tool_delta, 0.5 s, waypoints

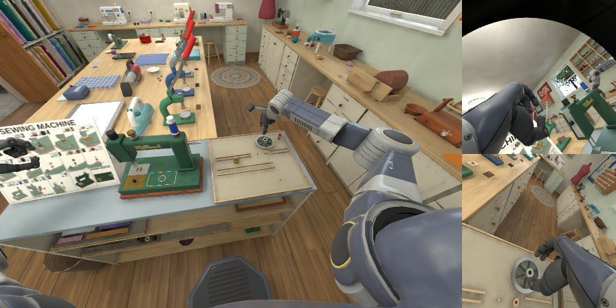R 162 499 586, -1 100 -1, 5 1 100, 44, tips 15 17 124, 24 76 126, 6 76 126, -10 40 66, -22 39 60. L -570 349 298, 68 41 61, -29 91 -29, 12, tips 17 -28 106, 17 -66 108, 6 -43 74, -10 -40 66, -21 -39 59. Base. Head -11 50. Camera 622, 0 77 64, 100 0 0

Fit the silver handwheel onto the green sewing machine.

R477512564500500502501t500500500i500500500m500500500r500500499l500500500 L500500500t500500500i500500500m500499499r500500500l500500499 B500500500
